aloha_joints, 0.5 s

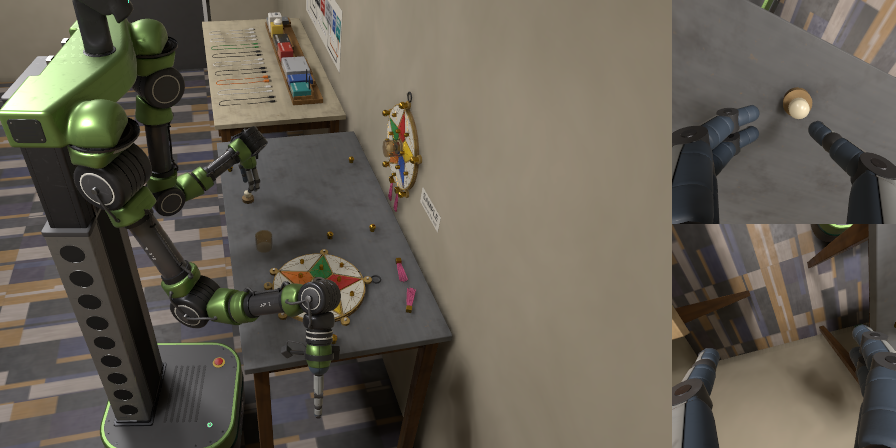R joints 20 18 101 -38 -101 -123, 520 -450 973, 0 0 -100, 0 100 0, 126, tips 0 -75 146, 12 74 147, -12 74 147. L joints 37 -12 122 -40 -99 -109, 284 462 892, 0 0 -100, -47 88 0, 48, tips 0 33 145, 12 -32 146, -12 -32 147. Torso joints 668. Base. Camera 488 -1216 2110, 6 76 -64, 100 -4 4
[0.651, -0.207, 2.122, -0.698, -1.731, -1.907, 0.38, 0.000, 0.033, 0.145, 0.012, -0.032, 0.146, -0.012, -0.032, 0.147, 0.346, 0.307, 1.769, -0.664, -1.757, -2.149, 1.00, 0.000, -0.075, 0.146, 0.012, 0.074, 0.147, -0.012, 0.074, 0.147, 0.668, 0.000, 0.000, 0.000]

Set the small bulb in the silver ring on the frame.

[0.723, -0.188, 2.076, -0.692, -1.704, -1.902, 0.38, 0.000, 0.033, 0.145, 0.012, -0.032, 0.146, -0.012, -0.032, 0.146, 0.346, 0.307, 1.769, -0.664, -1.757, -2.149, 1.00, 0.000, -0.075, 0.146, 0.012, 0.074, 0.147, -0.012, 0.074, 0.147, 0.668, 0.000, 0.000, 0.000]
